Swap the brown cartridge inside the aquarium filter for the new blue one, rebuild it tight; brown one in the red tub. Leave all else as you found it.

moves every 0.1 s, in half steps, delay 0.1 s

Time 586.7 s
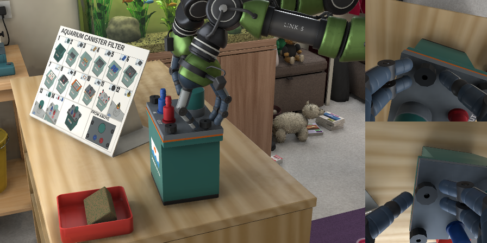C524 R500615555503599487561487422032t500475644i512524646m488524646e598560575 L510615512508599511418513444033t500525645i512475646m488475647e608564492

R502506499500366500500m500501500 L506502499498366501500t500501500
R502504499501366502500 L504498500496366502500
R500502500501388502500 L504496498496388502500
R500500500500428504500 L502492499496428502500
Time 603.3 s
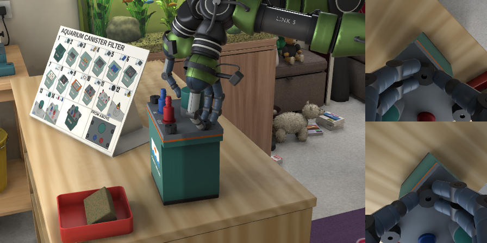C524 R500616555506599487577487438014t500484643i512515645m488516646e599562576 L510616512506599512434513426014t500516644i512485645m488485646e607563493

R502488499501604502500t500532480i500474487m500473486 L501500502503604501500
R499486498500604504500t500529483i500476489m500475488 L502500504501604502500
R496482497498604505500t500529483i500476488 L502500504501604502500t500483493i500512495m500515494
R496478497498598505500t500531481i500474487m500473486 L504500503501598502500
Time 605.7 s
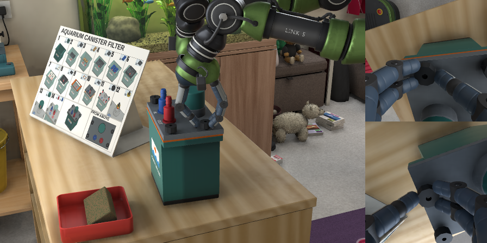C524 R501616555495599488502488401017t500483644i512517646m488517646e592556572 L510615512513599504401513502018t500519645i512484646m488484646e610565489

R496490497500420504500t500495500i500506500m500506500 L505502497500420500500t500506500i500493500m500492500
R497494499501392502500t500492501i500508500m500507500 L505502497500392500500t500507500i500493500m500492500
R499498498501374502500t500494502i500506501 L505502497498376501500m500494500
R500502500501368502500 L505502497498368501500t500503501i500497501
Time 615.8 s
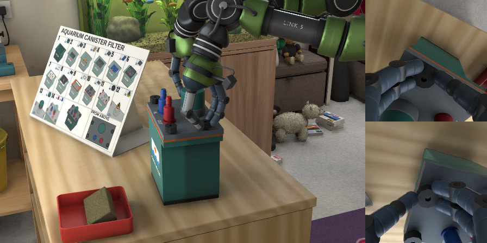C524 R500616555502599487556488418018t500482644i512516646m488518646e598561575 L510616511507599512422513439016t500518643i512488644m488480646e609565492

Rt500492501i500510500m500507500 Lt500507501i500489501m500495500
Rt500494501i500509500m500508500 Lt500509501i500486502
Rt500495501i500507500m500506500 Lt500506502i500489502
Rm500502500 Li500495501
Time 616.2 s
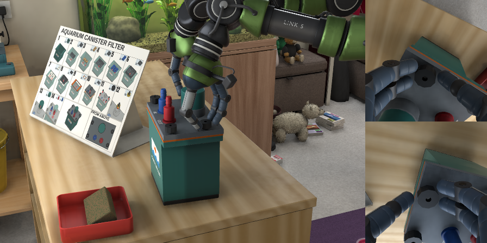C524 R501616556502599487556488418032t500475645i512524646m488525646e598561575 L510615511507599512422513439031t500525644i512477646m488476646e609565492

L504500500
R502482499 L504484500m500499500
R504464503500500500500 L506462499
R507448514503494501500 L510444489496496502500
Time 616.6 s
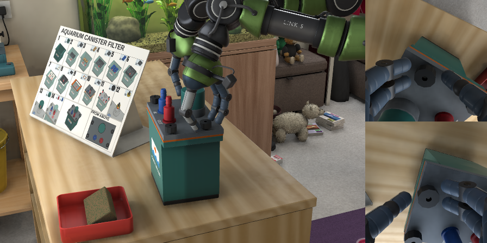C524 R501615556502599487556488418034t500474645i512526646m488526646e598561575 L510614511507599512422513439035t500527646i512474646m488475646e609565492

R512440530508488503500 L515438475493492503500
R518438547512480506500 L521436456489486505500
R520436555516476506500 L524436444487484506500
R521440557515474504500 L525440441487482506500
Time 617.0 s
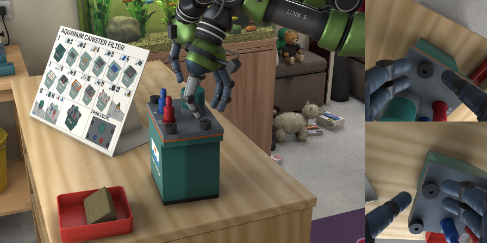C524 R502605560501600490562492422034t500474645i512526646m488526646e601563577 L512604507504600508424509435035t500527646i512474646m488474646e611566491

R515444550515476504500 L523448447487484506500
R515456544512480503500 L519458457489486505500
R511468537510484502500 L516468468491490504500
R509480524 L512480479
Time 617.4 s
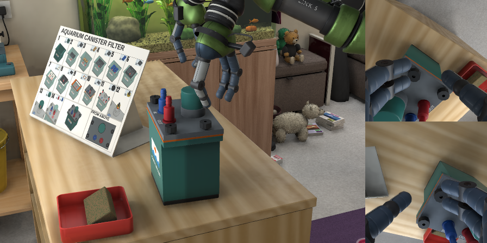C524 R504597568500600498571498429034t500474645i512526646m488526646e603564578 L515597499501600503430503429035t500527646i512474646m488474646e613566490

L510490489496496500500
L506496495
hold
R504500500
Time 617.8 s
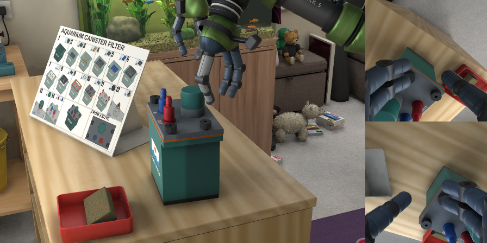C524 R505595571500600500574500432034t500474645i512526646m488526646e604564579 L516594496500600500432500427035t500527646i512474646m488474646e613567489

hold
hold
hold
hold
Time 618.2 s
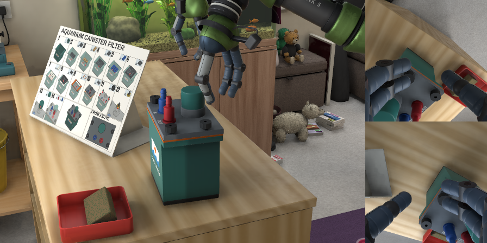C524 R505595571500600500574500432034t500474645i512526646m488526646e604564579 L516594496500600500432500427035t500527646i512474646m488474646e613567489

hold
hold
hold
hold
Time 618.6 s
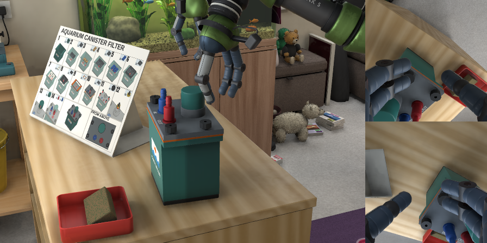C524 R505595571500600500573500432034t500474645i512526646m488526646e604565579 L516594496500600500432500427035t500527646i512474646m488474646e613567489

done
